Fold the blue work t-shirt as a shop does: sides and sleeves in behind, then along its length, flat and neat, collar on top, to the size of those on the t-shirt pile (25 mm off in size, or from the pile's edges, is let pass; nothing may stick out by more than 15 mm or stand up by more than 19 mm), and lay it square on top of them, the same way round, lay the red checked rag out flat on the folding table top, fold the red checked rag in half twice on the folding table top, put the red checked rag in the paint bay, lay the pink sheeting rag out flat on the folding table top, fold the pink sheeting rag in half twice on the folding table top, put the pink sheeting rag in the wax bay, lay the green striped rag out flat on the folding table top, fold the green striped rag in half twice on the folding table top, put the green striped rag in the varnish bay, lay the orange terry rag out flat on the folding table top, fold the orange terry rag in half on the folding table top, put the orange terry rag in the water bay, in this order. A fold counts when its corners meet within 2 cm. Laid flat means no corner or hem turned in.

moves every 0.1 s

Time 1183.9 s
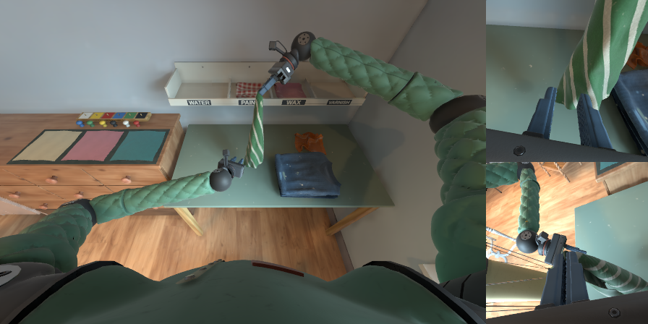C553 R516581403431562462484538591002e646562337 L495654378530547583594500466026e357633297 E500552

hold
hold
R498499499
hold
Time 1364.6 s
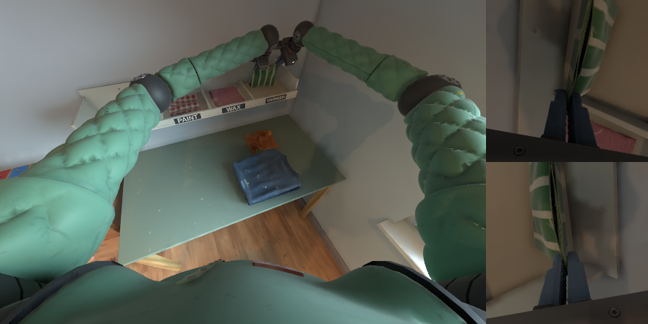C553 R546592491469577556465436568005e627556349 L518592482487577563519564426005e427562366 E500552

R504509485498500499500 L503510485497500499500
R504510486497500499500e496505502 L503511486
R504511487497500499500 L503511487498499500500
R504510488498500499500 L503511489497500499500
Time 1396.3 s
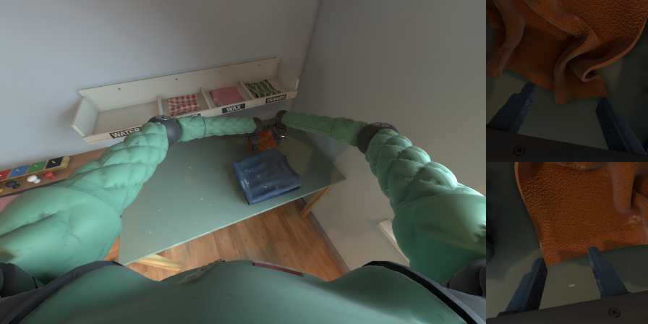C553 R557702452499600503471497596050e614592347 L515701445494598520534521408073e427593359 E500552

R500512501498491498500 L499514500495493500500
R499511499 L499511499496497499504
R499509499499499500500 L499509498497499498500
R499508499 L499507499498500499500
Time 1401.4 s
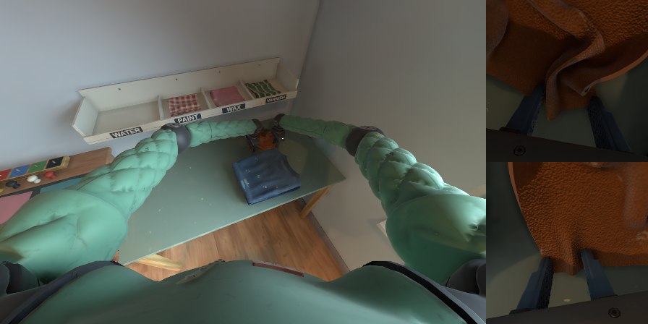C553 R558709453500600500465500594036e607597349 L515708446495599511539512409052e435600357 E500552

hold
R500501498500500499496
hold
hold
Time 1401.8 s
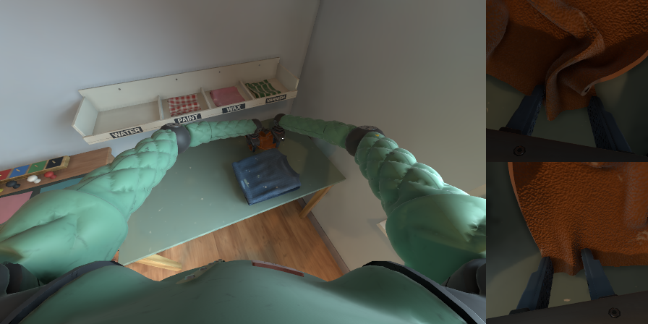C553 R558709453501600500465500594034e607597349 L515708446495599511539512409052e435600357 E500552

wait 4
R500501498500501500504
hold
hold
hold
R500501498500500500496
hold
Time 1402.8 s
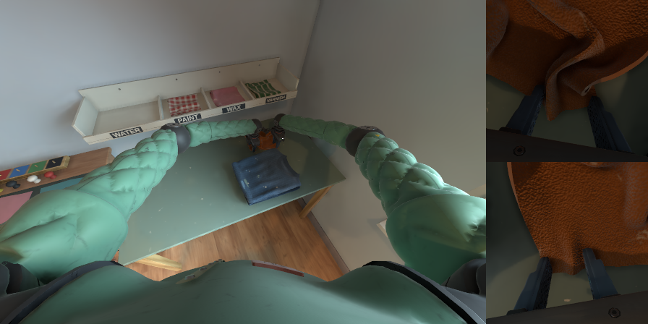C553 R558709453501600501466500594038e607597349 L515708446496599511539512409052e435600357 E500552

hold
hold
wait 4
R500501497500500500494 L499499499501500500490
L500499499501500500490
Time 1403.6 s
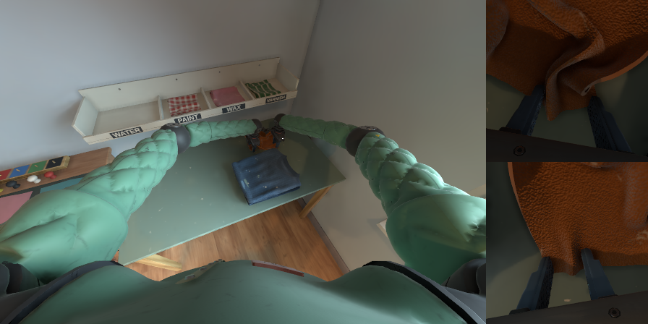C553 R558709453500600501466500594033e607597349 L515708446496599511539512409052e435600357 E500552

R500502498 L500500499500500500490
hold
L499499499
hold
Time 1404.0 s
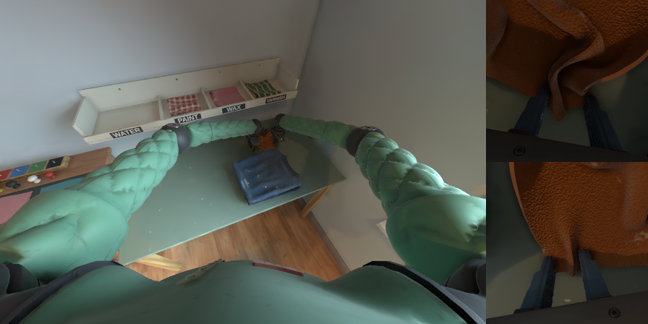C553 R558709453500600501466500594029e607597349 L515708446496599511539512409042e436600357 E500552

R500501498500500499495 L499499499501500500492
hold
hold
hold
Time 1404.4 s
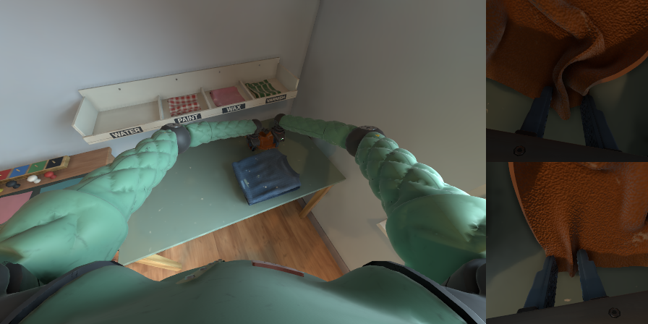C553 R558709453501600501466500594024e607597349 L515708446496599512539512409034e435600357 E500552

R501501498500500500494 L499499499500500500493
hold
R500501497
hold
hold
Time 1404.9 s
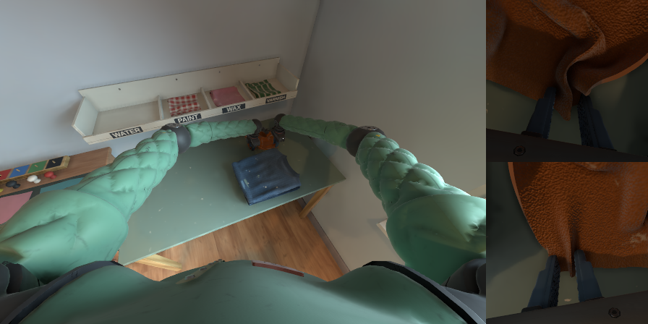C553 R558709453501600501465499594019e607597349 L515709446496599511539512409028e436600357 E500552

R500501498499500500494 L499499499500500500492
hold
hold
R500501498500501499495 L499499499501500500493
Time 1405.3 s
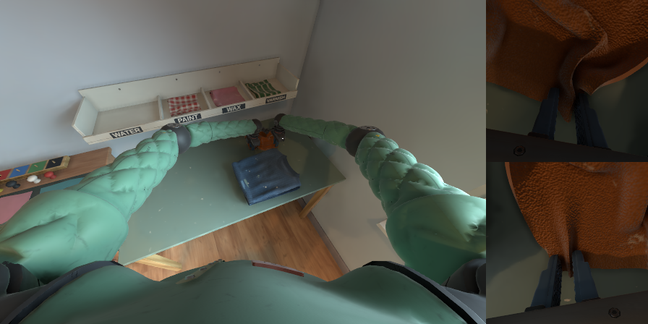C553 R558709453500600500465500594015e607597349 L515709446495599511539512409020e436600357 E500552

hold
hold
hold
R500501498500500500494 L500500499500500500493
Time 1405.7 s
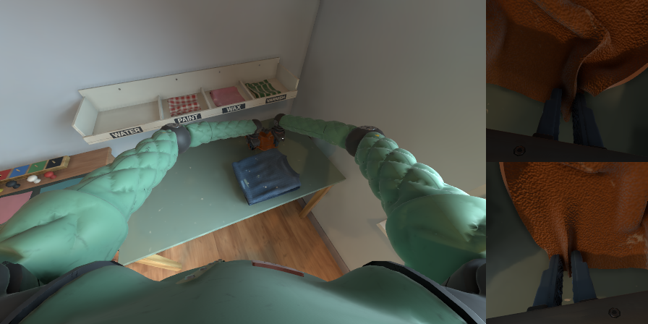C553 R558709453501600500466500594006e607597349 L515709446495599512539513409009e435600357 E500552

R500501498500500500494
hold
hold
hold
R500502497
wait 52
R500498497503500501500 L499498497501501501500
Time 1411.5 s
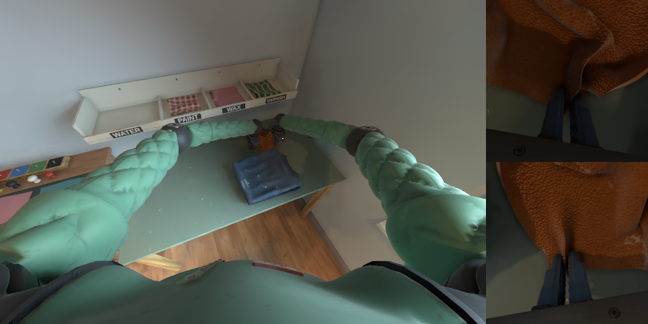C553 R558709453500600501466499594006e607597349 L515708446495599512539513409009e436600357 E500552

R500494497506500502500 L499494495503501501500e506498501
R501487498510500504490 L498488493505502502500
R500480498513500505500e523494492 L497482492507502503500
R500476498514500505500 L497478492507502503500
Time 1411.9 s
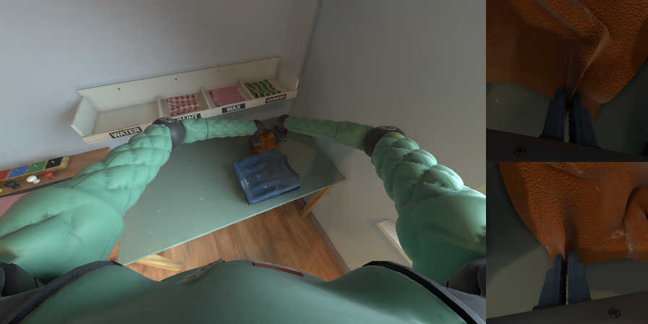C553 R558703452495598517466482593005e619593344 L515703443492598520536522409007e430595358 E500552

R499475498512500504500 L498478490507501503500
R499473498511500504500 L498475490508501503500
R499473497509500504500 L498475489507500503500
R501473498508500504500 L497473490507500503500e496486504
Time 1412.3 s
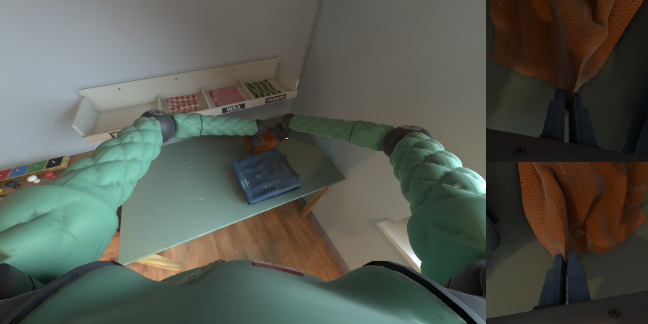C553 R558692451489594532468467589005e631589339 L514693439488594531534534412007e423589360 E500552

R501472498507500503500 L497471490507500503500e496484504
R499471498506499502500 L497470490506500502500e495486503
R498469497506500502500 L496469491505500502500e496487503
R498467498505500502500 L495467493505500502500e496487503
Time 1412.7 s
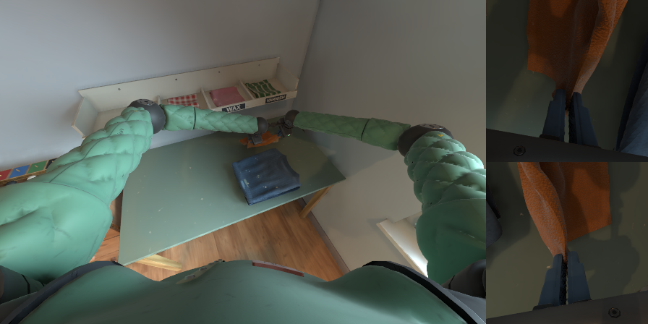C553 R558680451486591540469458585004e639584335 L513680436485590540532543416007e417580362 E500552

R498465499505500502500 L496466493505500502500e497487503
R498465499505500502500 L495466495505500502500e497486503
R499466498505500502500 L495466496504500502500e498485503
R499466498504500501500 L496466497503500501500e499485503
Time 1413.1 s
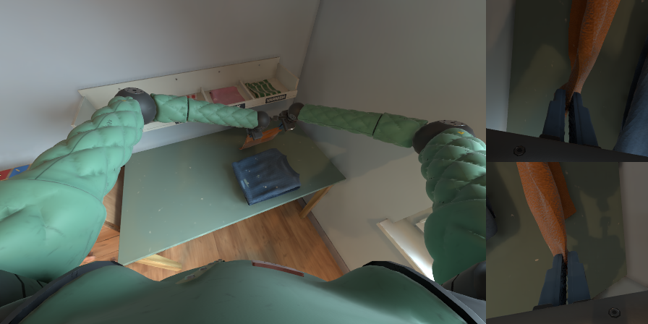C553 R558665451484587546470451582004e645579332 L511665434482587546531549419007e412571363 E500552

R499468499 L496468498502500501500
R498469499501500501500 L496469499
R498469500501500501500e499489504 L497469498501500500500
R498469500 L497469498
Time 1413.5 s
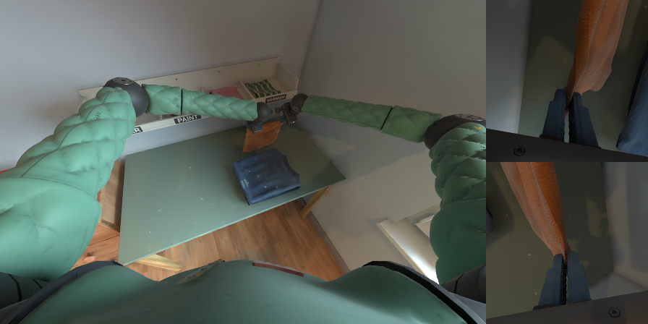C553 R558652451483586548471449581004e648573331 L510652434482586548530551420007e408564364 E500552

R498469500501500500500 L497470498501499501500
R499468500502500500500 L496469499501499501500e502486502
R499468499 L497467498
R499468499 L496468498501500500500
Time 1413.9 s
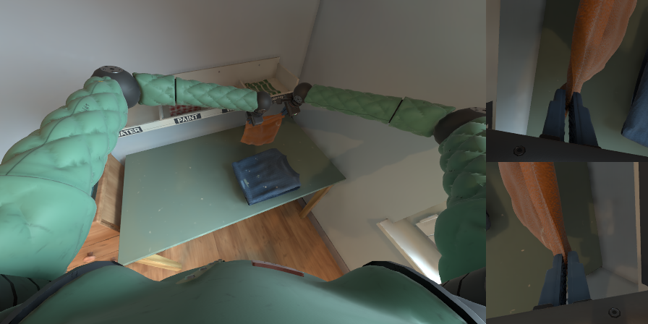C553 R558639451483585549471448580004e650567331 L509639433481585549531552420007e405556364 E500552

R499469499501500500500 L496469498
R498469499 L496469497
R499469499e497489505 L496469497500500501500e503486500
R498469498e496489505 L497468498e502485502
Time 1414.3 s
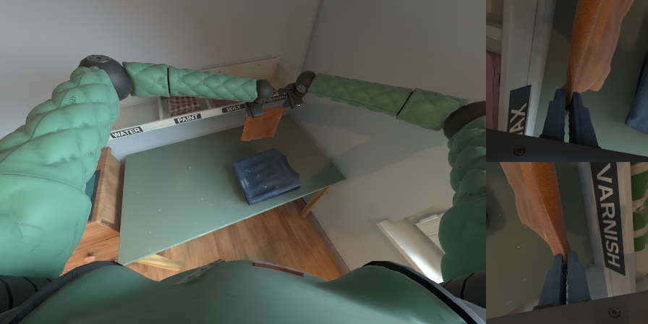C553 R557626451482585550471447580004e652562330 L508626433481585550530553421007e403549364 E500552

R498468497e496490505 L497467498e502487502
R499469497500500500500e496491505 L496468497e501489500
R499469497e496491505 L497470496e501490500
R498474497e495498505 L498475497e503492501
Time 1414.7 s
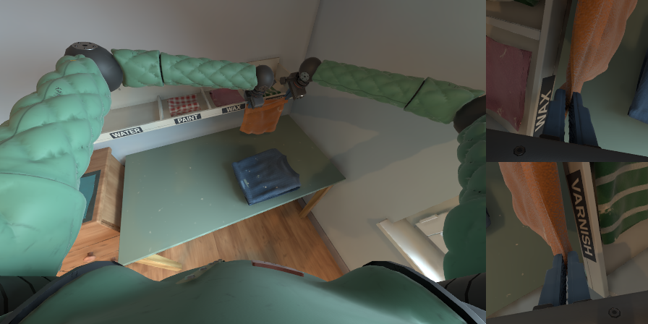C553 R557613450482585550471447580004e653557330 L508613432481585549530553421007e400542363 E500552

R498481498e494498506 L498483497
R499490499e494498506 L498490498
L499496499
R500498499
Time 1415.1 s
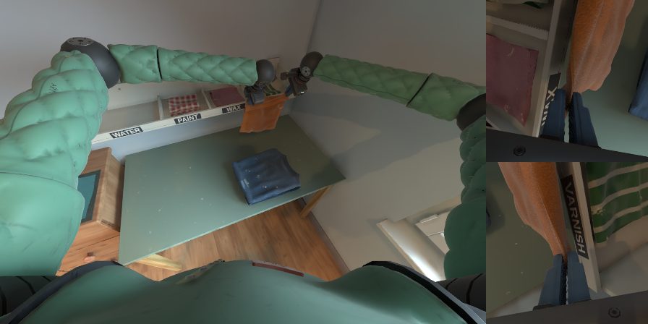C553 R557610450482585549471447580004e653555330 L508610432481585549530553421007e400539363 E500552

hold
hold
hold
hold
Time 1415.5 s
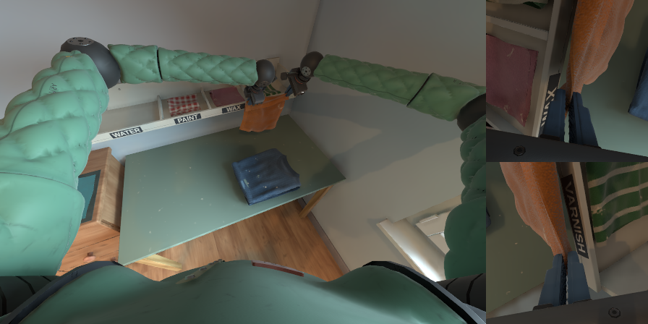C553 R557610450482585550471447580004e654554330 L508610432481585549530553421007e400539363 E500552

hold
hold
hold
hold
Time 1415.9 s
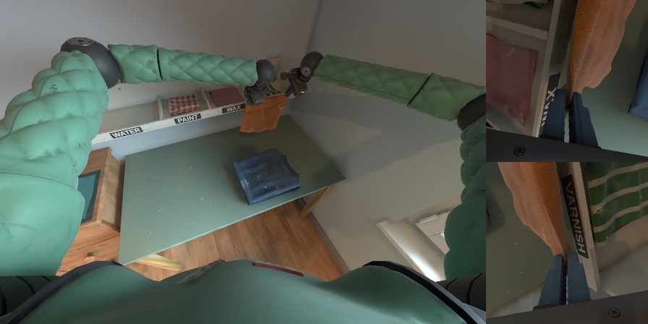C553 R557610450482585549471447580004e654554330 L508610432481585549530553421007e400539363 E500552

hold
hold
hold
hold
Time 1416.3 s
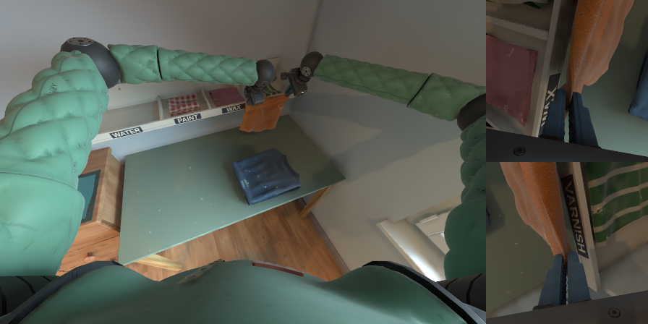C553 R557610450482585550471447580004e653554330 L508610432481585549530553421007e400539363 E500552

hold
hold
hold
hold
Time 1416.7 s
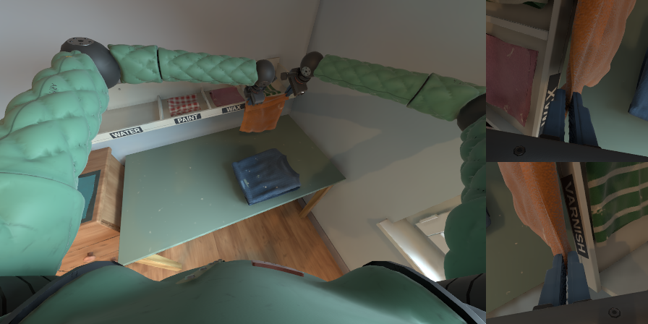C553 R557610450482585550471447580004e654554330 L508610432481585549530553421007e400539363 E500552

hold
hold
hold
hold
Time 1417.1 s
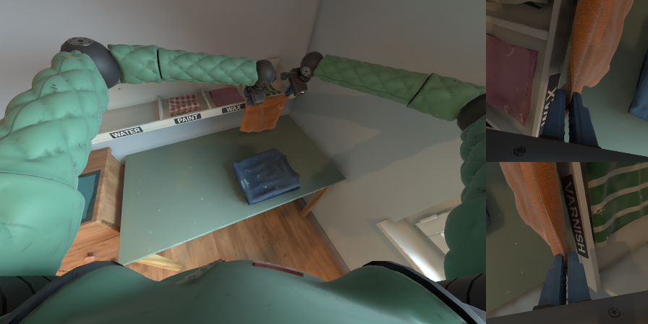C553 R557610450482585550471447580004e654554330 L508610432481585549530553421007e400539363 E500552

hold
hold
hold
hold
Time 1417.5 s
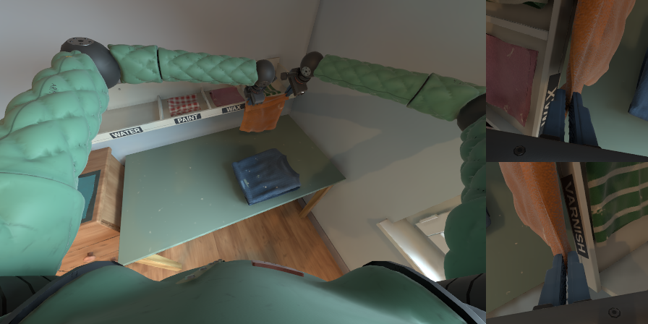C553 R557610450482585550471447580004e654554330 L508610432481585549530553421007e400539363 E500552

hold
hold
hold
hold
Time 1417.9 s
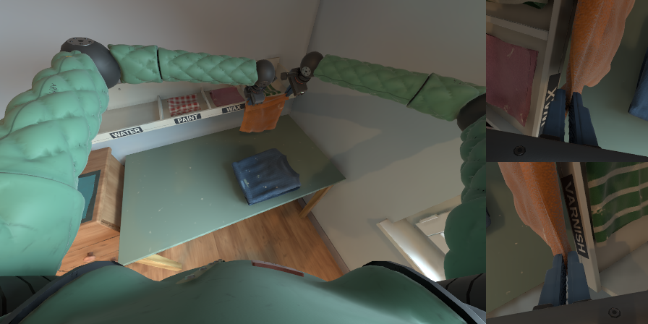C553 R557610450482585550471447580004e654554330 L508610432481585549530553421007e400539363 E500552

hold
hold
hold
hold
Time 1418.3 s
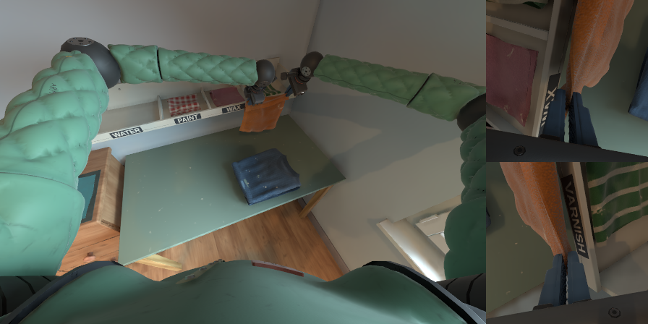C553 R557610450482585550471447580004e654554330 L508610432481585549530553421007e400539363 E500552

hold
hold
hold
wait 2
R493499495500501500500 L493499496500501500500
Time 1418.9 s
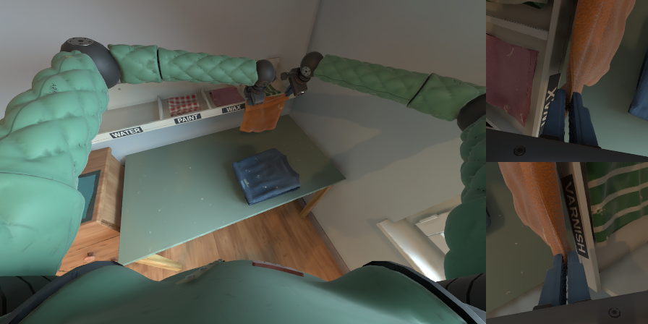C553 R557610450482585550471447580004e654554330 L508610432481585549530553421007e400539363 E500552

R486499490499502500500 L486499494499502500500
R479500483499504499500 L478500492499503500500
R475501478499505499500 L473500490499505499500
R472502477498505500500 L471500488498505499500e476501491
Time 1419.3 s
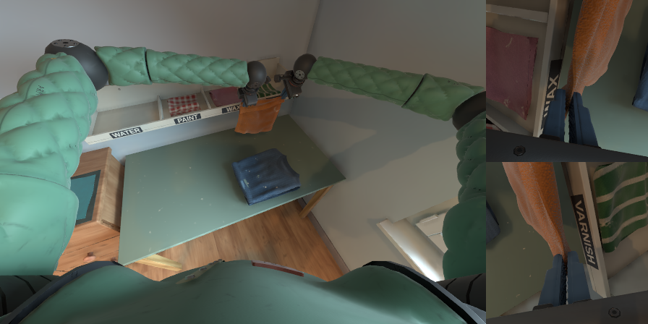C553 R549611444485586549475449582004e651555332 L499611429484586549526552418007e390540360 E500552

R473501479498505500500e485503514 L473499488498505500500e477500492
R474501480498506499500 L475498489498505500500e479503491
R474502480498506499500 L475499489497505500500
R474503479498505500500 L474500488497505500500
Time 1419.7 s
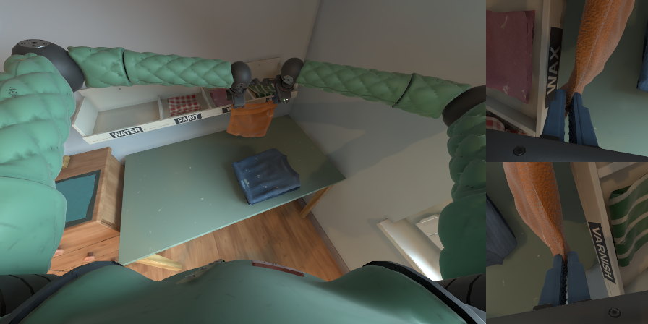C553 R538612436490587547481452585004e648555336 L489610425488587547520549415007e379538355 E500552

R474501478498505500500 L472500488498505499500
R474501478498505500500 L472501488498505499500
R474502479498505499500 L472501488498506500500e476504486
R474502479498505499500 L472501488498506500500e476501485
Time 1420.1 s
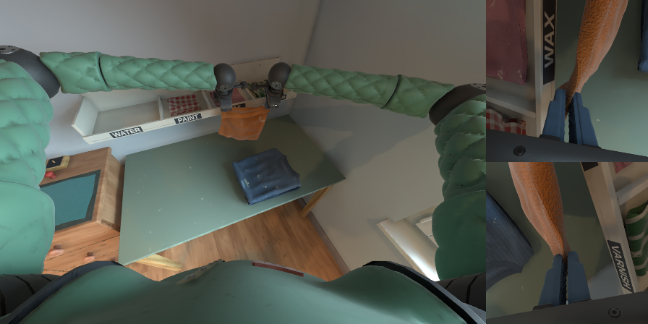C553 R528614427494589546488454588004e642556340 L477612420492589545513546412007e366539347 E500552

R474502479497506500500 L472500488498505499500e476503484
R475503479497506500500 L472499488498505499500e478504484
R475501479498505500500 L472498488498505500500e478502483
R476501478498505499500e477505514 L472500488498505500500e479503482
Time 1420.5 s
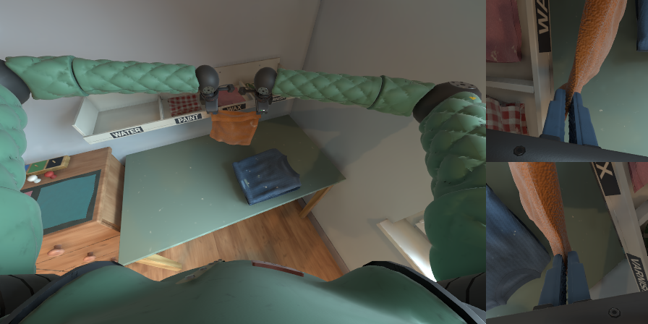C553 R517615418497590543495457590004e635557345 L465612415496590543506544410007e354538339 E500552

R476501478498505499500e478501514 L474500489498505500500
R480500483498505500500 L480499491498504500500
R487502488 L487500493498503500500
R494500493499502500500 L494498496
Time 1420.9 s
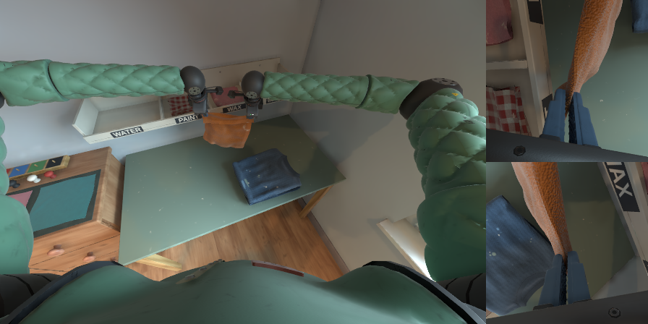C553 R508616412501591541500459591004e629558350 L456612412500591541501541409007e347539332 E500552

hold
hold
hold
hold
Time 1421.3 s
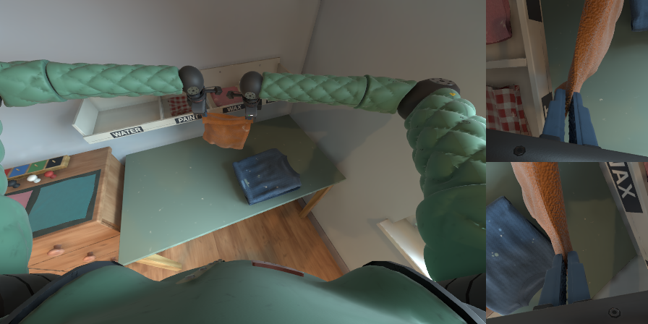C553 R507616411501592540501460592004e628558350 L456612412500591541500541409007e346539331 E500552

hold
L501498498
R502499498
L502498499
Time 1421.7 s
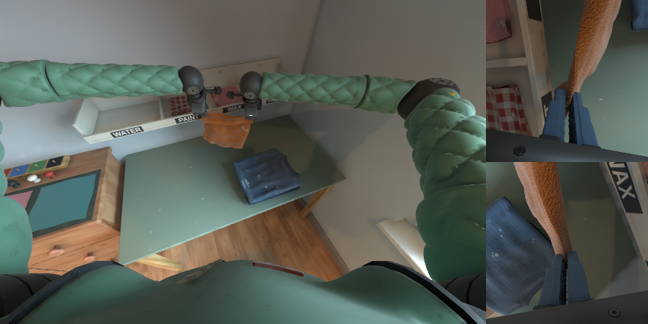C553 R507616411501592540501460591004e628558350 L456612412500591541501541409007e346539331 E500552

hold
hold
hold
hold
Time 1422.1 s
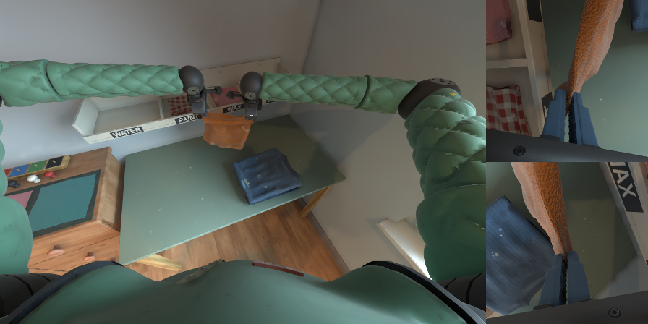C553 R507616411501592540501460592004e628558350 L456612412500591541501541409007e346539331 E500552

B497500506
B490500521
B482499537
B476498550
